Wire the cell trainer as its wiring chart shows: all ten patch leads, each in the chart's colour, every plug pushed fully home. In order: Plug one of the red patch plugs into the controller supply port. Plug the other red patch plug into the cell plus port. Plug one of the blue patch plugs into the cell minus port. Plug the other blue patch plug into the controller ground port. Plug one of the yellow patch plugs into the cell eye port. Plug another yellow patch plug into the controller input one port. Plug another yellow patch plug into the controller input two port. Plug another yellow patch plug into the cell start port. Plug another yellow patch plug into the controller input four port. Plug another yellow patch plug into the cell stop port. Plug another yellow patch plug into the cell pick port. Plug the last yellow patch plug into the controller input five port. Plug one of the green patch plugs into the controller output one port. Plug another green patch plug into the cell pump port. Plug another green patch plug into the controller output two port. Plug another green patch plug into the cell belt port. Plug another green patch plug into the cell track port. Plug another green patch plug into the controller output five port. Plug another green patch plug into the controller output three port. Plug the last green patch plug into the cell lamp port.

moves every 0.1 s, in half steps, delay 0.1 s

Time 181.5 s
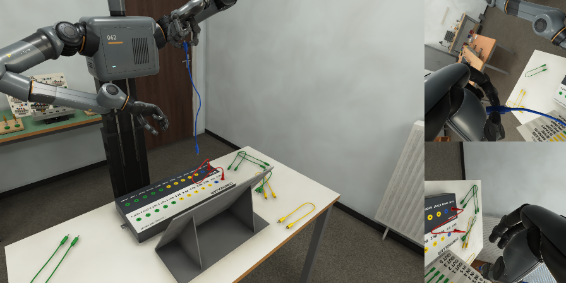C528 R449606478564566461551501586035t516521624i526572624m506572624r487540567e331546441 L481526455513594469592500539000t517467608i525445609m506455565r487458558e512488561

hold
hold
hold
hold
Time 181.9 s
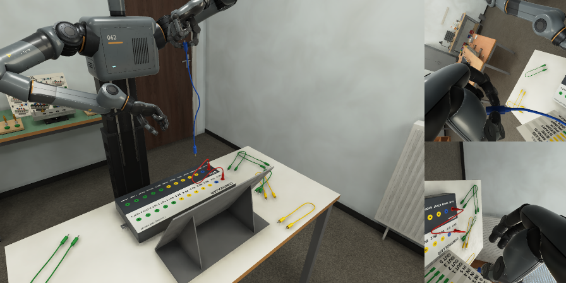C528 R449606478564566461551501586035t516521624i526572624m506572624r487540567e331546441 L481526455513594469592500539000t517467608i525445609m506455565r487458558e512488561

hold
hold
hold
hold
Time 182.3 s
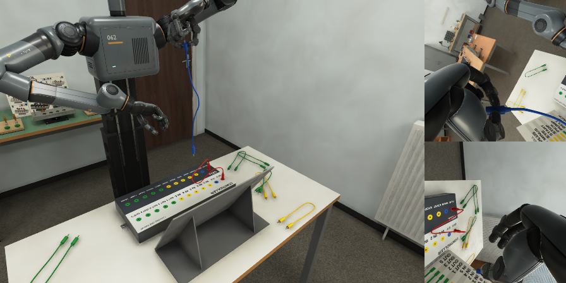C528 R449606478564566461551501586035t516521624i526572624m506572624r487540567e331546441 L481526455513594469592500539000t517467608i525445609m506455565r487458558e512488561

hold
hold
hold
hold
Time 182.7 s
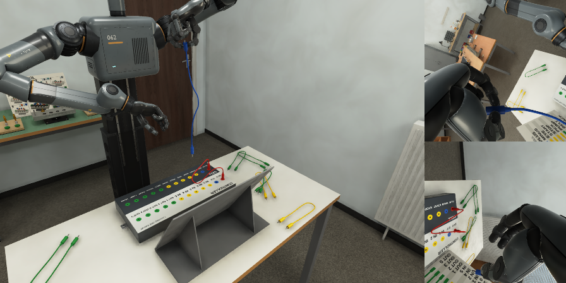C528 R449606478564566461551501586035t516521624i526572624m506572624r487540567e331546441 L481526455513594469592500539000t517467608i525445609m506455565r487458558e512488561

hold
hold
hold
hold
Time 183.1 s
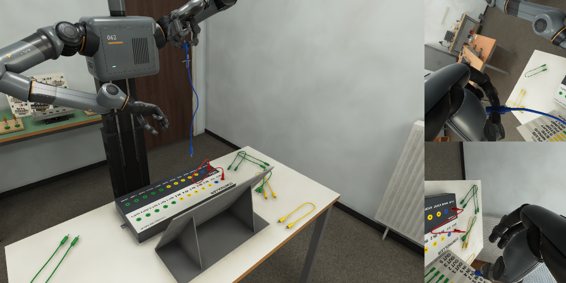C528 R449606478564566461551501586035t516521624i526572624m506572624r487540567e331546441 L481526455513594469592500539000t517467608i525445609m506455565r487458558e512488561

hold
hold
hold
hold
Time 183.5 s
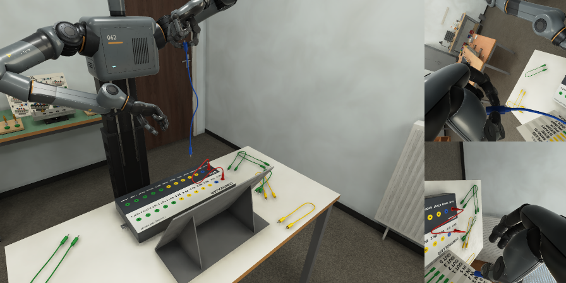C528 R449606478564566461551501586035t516521624i526572624m506572624r487540567e331546441 L481526455513594469592500539000t517467608i525445609m506455565r487458558e512488561

hold
hold
hold
hold
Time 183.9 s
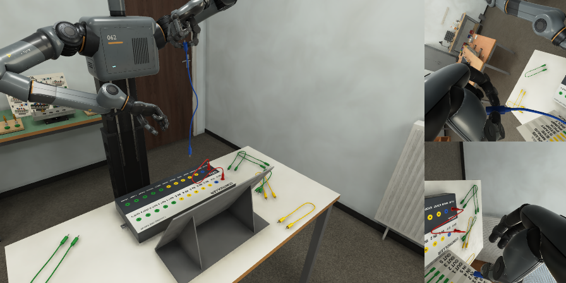C528 R449606478564566461551501586035t516521624i526572624m506572624r487540567e331546441 L481526455513594469592500539000t517467608i525445609m506455565r487458558e512488561

hold
hold
R509512494500498500500i500501500m500501500
R520524486499496502500
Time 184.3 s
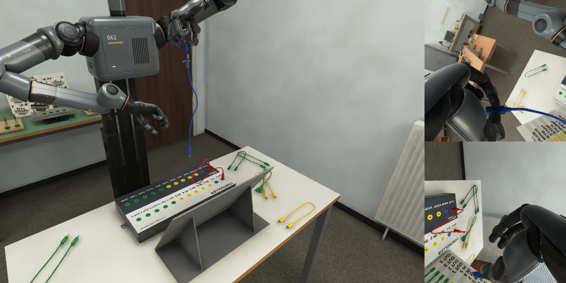C528 R449606478564566461551501586035t516521624i526572624m506572624r487540567e331546441 L481526455513594469592500539000t517467608i525445609m506455565r487458558e512488561

R529532483499494502500
R535536477499490502500
R539534475500490500500
R543530475500490500500
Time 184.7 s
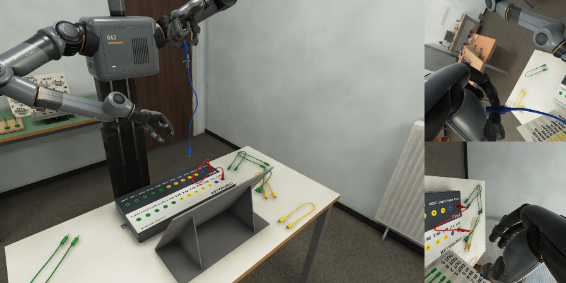C528 R456613474566567464546502589036t516521624i526573624m506573624r487540567e338548438 L481526455513594469592500539000t517467608i525445609m506455565r487458558e512488561

R545526476499490502500
R548522475499490502500
R552516473499490502500
R553508474499490502500 Lt502496498i500503499
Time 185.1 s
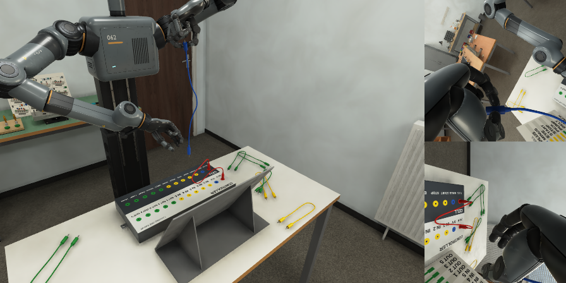C528 R466619469568567469539503592036t516521624i526573624m506573624r487540567e349548435 L480526455513594469592500539000t517467608i525445609m506455565r487458558e512488561

R549502478
R541502483
R531500488
R520498494 Lt500497499i500503499m500500501r500500501
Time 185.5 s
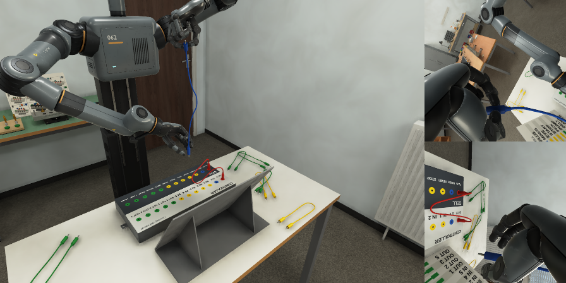C528 R476620464568567471536504593036t516521624i526573624m506573624r487540567e361546432 L481526455513594469592500539000t518467607i525444609m506455565r487458558e512488561

R509498496 Lt500498499i500502499m500500502r500500502
R503500499 Lm500501503
Lr500501502
Lm500500502
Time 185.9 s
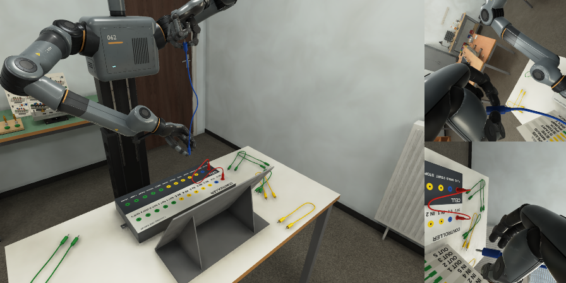C528 R478620464568567471536504593036t516521624i526573624m506573624r487540567e364545432 L481526455513594469592500539000t517467607i525444609m506456567r487458559e512488561

hold
hold
hold
R496500500
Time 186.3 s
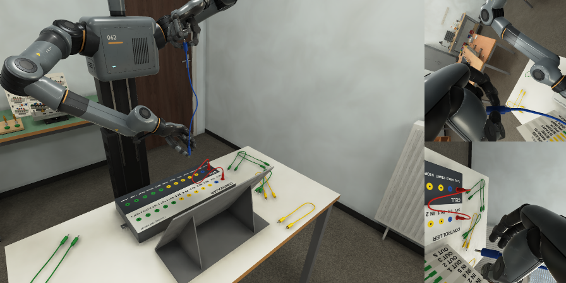C528 R478620464568567471536504593036t516521624i526573624m506573624r487540567e364546432 L481526455513594469592500539000t517467607i525444609m506456568r487459560e512488561

R494502499t500504500i500498500m500498500
Rt500506500i500496500m500495500
Ri500496500
Rt500505500i500496500m500495500
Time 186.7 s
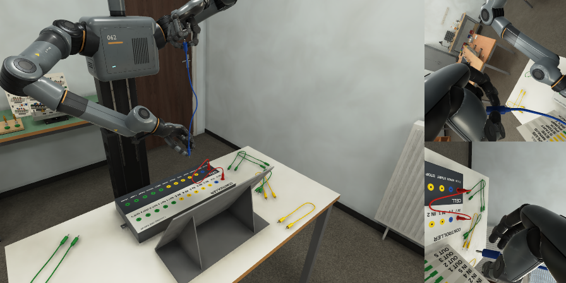C528 R478620463568567471536504593031t516524624i526571624m506571624r487540567e363546432 L481526455513594469592500539000t517467607i525444609m506456568r487459560e512488561

Rt500504500i500496500m500495500
Rt500504500i500496500m500495500
Rt500505500i500496500m500495500
Rt500505500i500496500m500495500
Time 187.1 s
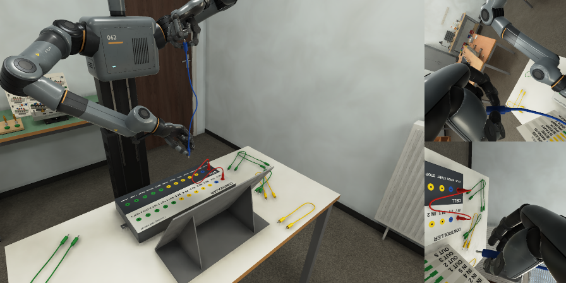C528 R478620463568567471536504593018t517530624i525566624m506564624r487540567e363546432 L481526455513594469592500539000t517467607i525444609m506456568r487459560e512488561

Rt500505500i500496500m500495500
Rt500505500i500496500m500495500
Rt500505500i500495500m500495500
Rt500500499i500495500m500501500
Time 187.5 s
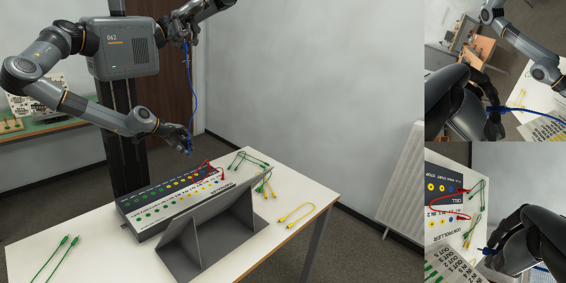C528 R478620463568567471536504593008t517535624i525561625m506559625r487540567e363546432 L481526455513594469592500539000t517467607i525444609m506456568r487459560e512488561

Rt500502499i500499500m500499499
Rt501507498i500498499m500496498r500500499
Rt501512497i500497498m500494498r500500497
Rt501509498i500497499m500495499
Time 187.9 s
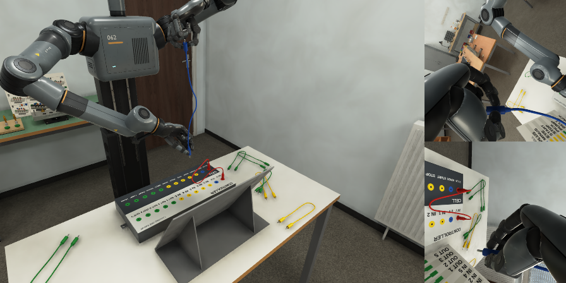C528 R478620463568567471536504593007t517536624i525559625m506558625r487540566e363546432 L481526455513594469592500539000t517467607i525444609m506456568r487459560e512488561

Rr500500497
Rt501508498r500500497
Rm500495498r500500497
Rr500500497
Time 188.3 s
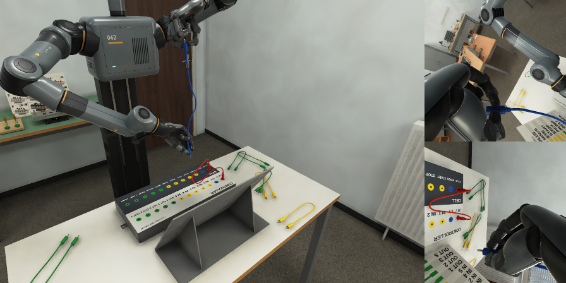C528 R478620463568567471536504593006t517537624i525559625m506558625r487541562e363546432 L481526455513594469592500539000t517467607i525444609m506456568r487459560e512488561

Rt500509498r500500497
Ri500496499 Li500503498r500500501
Rt500509497r500501498
Rt501509497r500501498 L502502501
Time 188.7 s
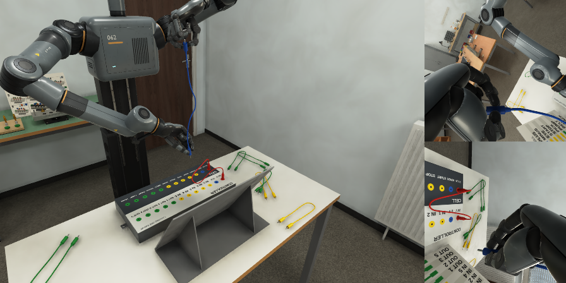C528 R478620463568567471536504593005t517537624i525559625m506558625r487541559e363546432 L481526455513594469592500539000t517467607i525444609m506456568r487459561e512488561

R493492500 L518512504502498501500
R487484499t501510497r500501499 L537524509503496502500
R482478496 L554538515503494502500
R478474494500498500500r500501499 L566548519503494502500
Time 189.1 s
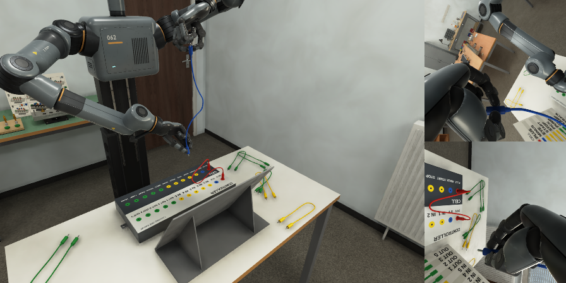C528 R476618463568567471536504593005t517537624i525559625m506558625r487542557e362544432 L486530456512595471591501540000t517467607i525444609m506456569r487459561e513490562

R476472493m500494497 L568558519505494503500
R474472493 L565564516505492503500
R474470493501498498500i500496498 L557566514505492503500
R474468493 L552570511505492503500
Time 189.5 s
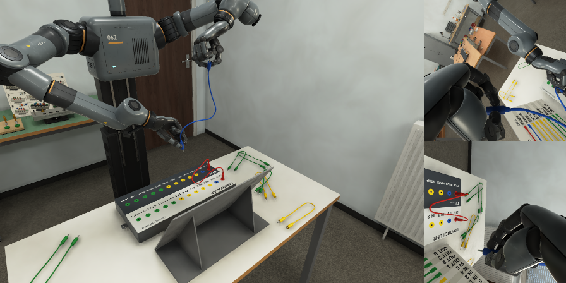C528 R470612461569567472535504594005t517537624i525559625m506558625r486543556e357538431 L500543460512596475589501545000t517467607i525444609m506456569r487459561e516496566

R477468495 L542574507505492503500e507522500
R480468497 L533580504505492503500
R484466499502498501500 L522586502507490504500
R487466502 L514588499509488505500
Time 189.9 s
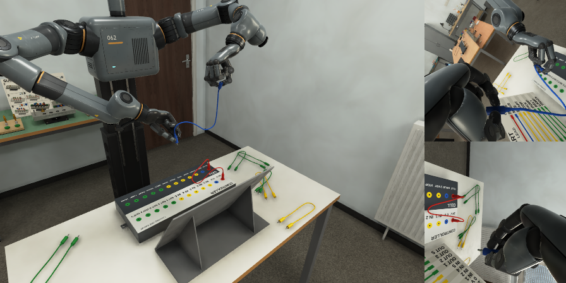C528 R465605461569567472534503594005t517537624i525559624m506558625r486543556e351531431 L509560462510597479586502551001t517467607i525444609m506456569r487459561e518502566

R490464501501498498500 L510588499509488505500
R493462500 L507588497507488504500
R496462502 L504588498507488504500
R497462505 L506590499507488504500
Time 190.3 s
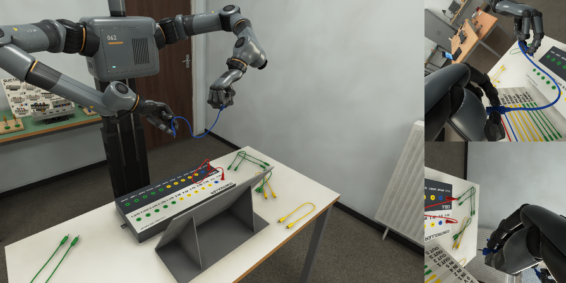C528 R463597461570566474533502594005t517537624i525559624m506558625r486543556e348524431 L511579462507599486581502559001t517467607i525444609m506456569r487459561e519509563

R497464505 L507588500506488506500t500498500i500503498
R497462505500498500500 L504590500506488506500r500500499
R497462505 L503588499507488504500t500497499i500504498m500500499
R495462504 L500586500507488504500t500496499m500500498r500499498
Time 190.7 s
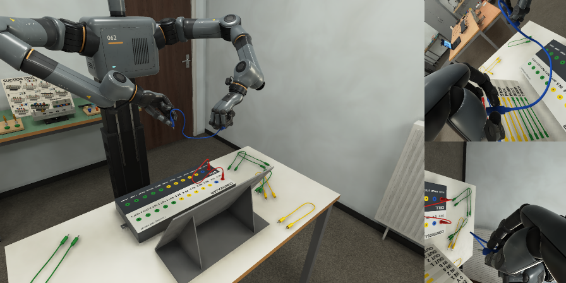C528 R463588462570566474532502595005t517537624i525559624m506558625r486543556e347516432 L512599462504600492575502566001t517467608i525445609m506456568r487459561e520518558

R496460502 L489584498505490503500i500505498
R498460503503498499500 L479582496503492502500m500500498r500499498
R499460502 L465578495503494502500e491536476
R497460501 L456572492503494502500t501495498
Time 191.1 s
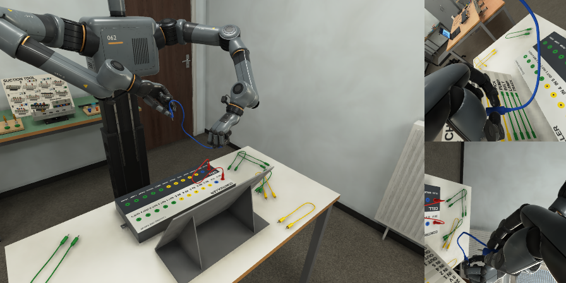C528 R462580463571566475532501595005t517537624i525559624m506558625r486543556e346509434 L508618461501600497570501571000t516467608i525445609m506456566r487458559e519529553

R497460501 L446566488502496501500
R499462502500498500500 L442564490502496501500
R499466502 L447552491502496501500
R500472500 L453542492502496501500
